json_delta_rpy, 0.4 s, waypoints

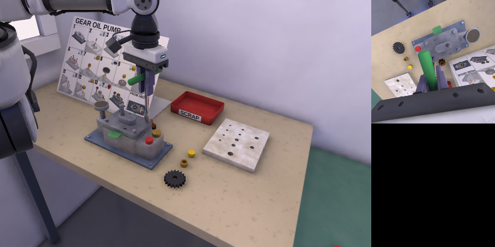R 621 20 192, -1 0 -100, 13 99 0, 16. Base. Camera 124 -335 517, 74 34 -58, 46 -88 7

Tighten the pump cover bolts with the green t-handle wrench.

{"arm": {"position": {"x": 0.0, "y": 0.0, "z": 8.0}, "rotation": {"roll": 0.1, "pitch": 0.0, "yaw": 0.9}, "grip": 0.00}, "base": {"forward": 0.2, "left": 0.0, "turn_left": 0.0}}
